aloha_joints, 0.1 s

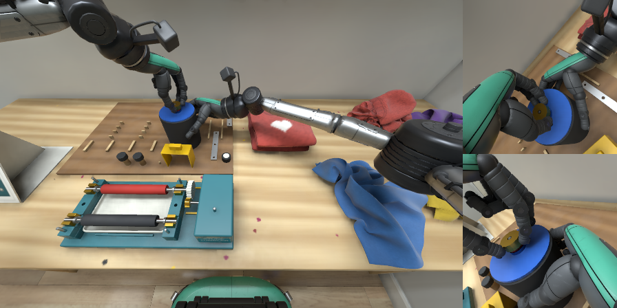R joints 92 23 -87 76 134 -30 12, 575 148 76, -45 77 -45, 87 50 0, 95, tips 15 -10 123, 21 100 126, 4 99 126, -12 97 122, -28 94 107. L joints 129 55 -101 111 82 -65 43, 568 148 147, -1 1 -100, -96 29 1, 22, tips 17 -29 124, 24 -63 125, 6 -68 125, -10 -40 64, -21 -39 58. Torso joints 142. Base. Head 0 34. Camera 201 0 374, 65 0 -76, 0 -100 0
[2.248, 0.953, -1.767, 1.929, 1.425, -1.136, 0.744, 0.23, 0.017, -0.029, 0.124, 0.024, -0.063, 0.125, 0.006, -0.068, 0.125, -0.010, -0.040, 0.064, -0.021, -0.039, 0.058, 1.606, 0.396, -1.519, 1.332, 2.330, -0.523, 0.213, 0.99, 0.015, -0.010, 0.123, 0.021, 0.100, 0.126, 0.004, 0.099, 0.126, -0.012, 0.097, 0.122, -0.028, 0.094, 0.107, 0.142, 0.000, 0.000, 0.000, 0.001, 0.600]

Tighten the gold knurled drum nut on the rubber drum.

[2.162, 0.992, -1.691, 1.807, 1.745, -1.035, 0.055, 0.07, 0.015, -0.043, 0.120, 0.023, -0.057, 0.123, 0.006, -0.062, 0.123, -0.010, -0.040, 0.061, -0.020, -0.039, 0.055, 1.608, 0.398, -1.518, 1.335, 2.330, -0.524, 0.213, 0.83, 0.014, 0.029, 0.123, 0.021, 0.071, 0.129, 0.005, 0.077, 0.125, -0.012, 0.090, 0.123, -0.028, 0.094, 0.107, 0.142, 0.000, 0.000, 0.000, 0.001, 0.600]
